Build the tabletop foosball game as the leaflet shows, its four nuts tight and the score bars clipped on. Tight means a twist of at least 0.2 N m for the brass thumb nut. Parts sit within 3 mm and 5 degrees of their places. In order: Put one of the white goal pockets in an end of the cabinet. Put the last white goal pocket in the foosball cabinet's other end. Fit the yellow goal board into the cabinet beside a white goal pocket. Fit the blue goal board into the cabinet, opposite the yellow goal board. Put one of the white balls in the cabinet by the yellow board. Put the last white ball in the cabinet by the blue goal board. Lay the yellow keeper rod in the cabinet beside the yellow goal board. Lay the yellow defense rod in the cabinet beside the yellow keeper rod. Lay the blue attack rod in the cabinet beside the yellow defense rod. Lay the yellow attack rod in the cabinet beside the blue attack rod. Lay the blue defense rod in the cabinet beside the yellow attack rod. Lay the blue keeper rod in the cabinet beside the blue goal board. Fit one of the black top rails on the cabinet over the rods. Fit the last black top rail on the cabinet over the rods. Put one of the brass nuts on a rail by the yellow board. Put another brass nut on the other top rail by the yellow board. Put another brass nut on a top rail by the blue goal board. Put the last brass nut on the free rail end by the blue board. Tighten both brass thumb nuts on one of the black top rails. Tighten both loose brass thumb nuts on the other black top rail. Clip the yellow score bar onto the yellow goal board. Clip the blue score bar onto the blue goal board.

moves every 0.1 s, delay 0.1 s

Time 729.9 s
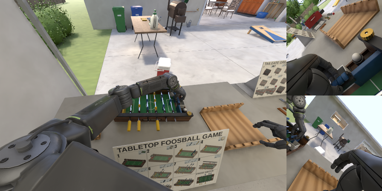C548 R617599285501591541503459591046t513510604i520568605m505569605r492534555l482532550e613553173 L561632357500600500400500499011t512473605i520450605m505450605r492465551l482466546e473584322

Li500499500m500499500
L498500499t500502500i500498500m500498500
L498498499t500503500i500497500m500497500
L498495499t500503500i500497500m500496500
L498487499t500508500i500491501m500490501r500500502l500500501
L498478500t500508500i500491501m500490501r500501504l501501503
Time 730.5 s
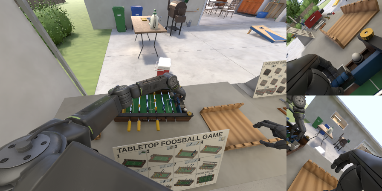C548 R617599285501591541503459591046t513510604i520568605m505569605r492534555l482532550e613553173 L561632356500600500400500498017t512476605i520447605m505447604r492465550l482466545e473584322

L491466499500498499500
L480453498500496498500r500500504l501501503
L460452497500492497500t501501500r500500502
L438465497500487495500i500499500
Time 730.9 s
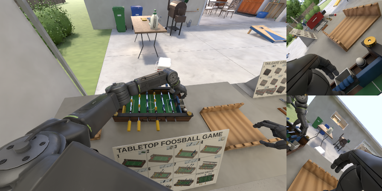C548 R617599285501591541503459591046t513510604i520568605m505569605r492534555l482532550e613553173 L559623356501600500400501497033t512484605i520438606m506437605r492466554l482467548e469581324

L423483497500484494500r500500501l500500501e411505500
L417495498500482493500
L422500497500483493500
L431502496501485494500
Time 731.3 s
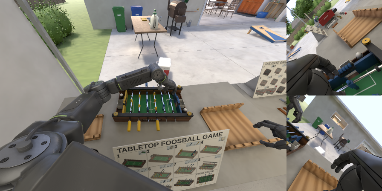C548 R617599285501591541503459591046t513510604i520568605m505569605r492534555l482532550e613553173 L538614356507600502402507481034t513484605i520437606m506437605r492466555l482468549e443582326

L443502495501487495500
L455502496500490497500
L469501497500493498500
L482501499
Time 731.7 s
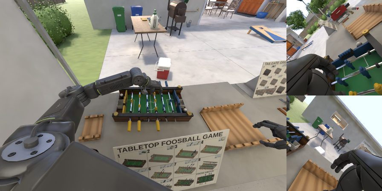C548 R618599285501591541503459591046t513510604i520568605m505569605r492534555l482532550e614553173 L519615355513599505407514466034t513484605i520437606m506437605r492466556l482468550e422583320

hold
hold
hold
hold
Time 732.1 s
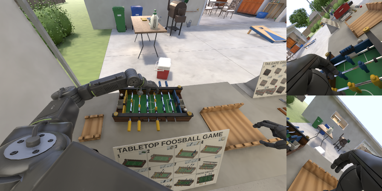C548 R618599285501591541503459591046t513510604i520568605m505569605r492534555l482532550e613553173 L515615355514599505408515463034t513484605i520437606m506437605r492466556l482468550e418582318

L498483499
L498465499
L498447498
L499440498
L499445499
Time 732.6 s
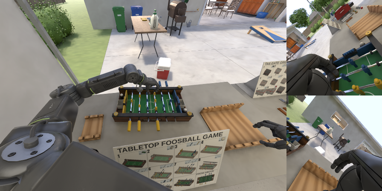C548 R618599285501591541503459591046t513510604i520568605m505569605r492534555l482532550e614553173 L514609355514599505408515463034t513484605i520437606m506437605r492466556l482468550e418579319

L500456499
L499472500
hold
hold
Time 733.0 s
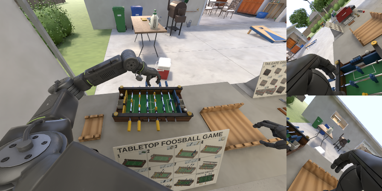C548 R618599285501591541503459591046t513510604i520568605m505569605r492534555l482532550e613553173 L514591355513599505408514463034t513484605i520437606m506437605r492466556l482468550e419573322

L499498499
hold
hold
B496498500
B485492501
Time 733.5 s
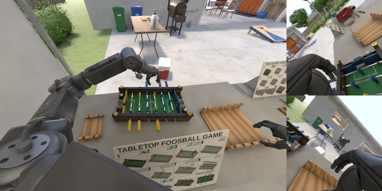C548 R618599285501591541503459591046t513510604i520568605m505569605r492534555l482532550e613553173 L514590355513599505408514463034t513484605i520437606m506437605r492466556l482468550e420573322

B472484502
B462478502
B461478502
B468482501
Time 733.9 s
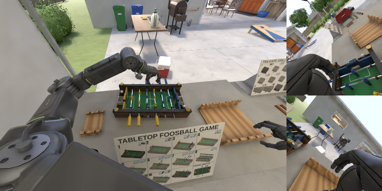C548 R617599284501591540503460591046t513510604i520568605m505569605r492534555l482532550e613553171 L514590354514599505408515463034t513484605i520437606m506437605r492466556l482468550e419573320

B482490501
hold
hold
hold
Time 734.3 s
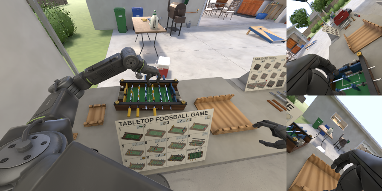C548 R617599286501591541503459591046t513510604i520568605m505569605r492534555l482532550e613553176 L514590356513599506408515463034t513484605i520437606m506437605r492466556l482468550e419573324

hold
hold
hold
hold
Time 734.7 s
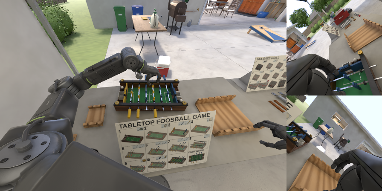C548 R617599285501591541503459591046t513510604i520568605m505569605r492534555l482532550e613553173 L514590355513599505408514463034t513484605i520437606m506437605r492466556l482468550e420573322

hold
L489508491500503501500
L477516480499506502500
L462528467499510503500
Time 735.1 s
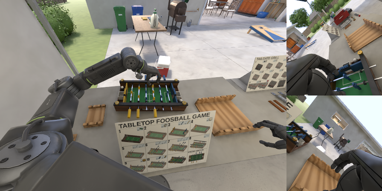C548 R618599285501591541503459591046t513510604i520568605m505569605r492534555l482532550e613553173 L514591355513599505408514463034t513484605i520437606m506437605r492466556l482468550e419573321

L452537460498512504500
L446546454498514505500
L443550452498515506500
L443552451498516506500
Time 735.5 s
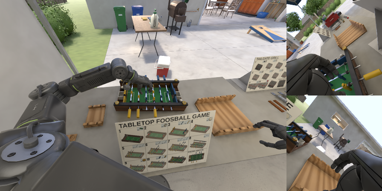C548 R618599285501591541503459591046t513510604i520568605m505569605r492534555l482532550e614553173 L501601344510599503404510474034t513484605i520437606m505437605r492466556l482468550e405573313

L444551453498515506500
L448545457498514505500
L453538463499512505500
L462530470499510504500
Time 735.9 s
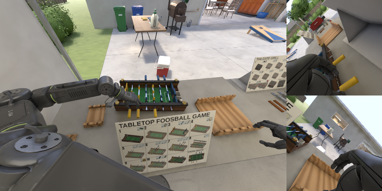C548 R618599285501591541503459591046t513510604i520568605m505569605r492534555l482532550e614553174 L483618329504600501401504491034t513484605i520437606m505437605r492466556l482468550e390567299

L471523477499507503500
L482514485499505502500
hold
L496502497500501501500
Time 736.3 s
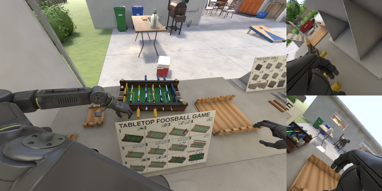C548 R618599285501591541503459591046t513510604i520568605m505569605r492534555l482532550e614553174 L472626321501600500400501500034t513484605i520437606m505437605r492466556l482468550e385561292

hold
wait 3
L500499499
L501500498
hold
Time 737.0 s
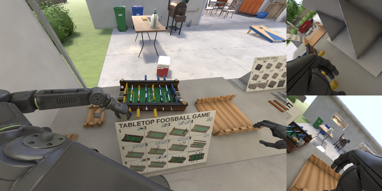C548 R618599285501591541503459591046t513510604i520568605m505569605r492534555l482532550e614553174 L471627320500600500400500501034t513484605i520437606m505437605r492466556l482468550e385561292

hold
hold
hold
L499506499
L498512499
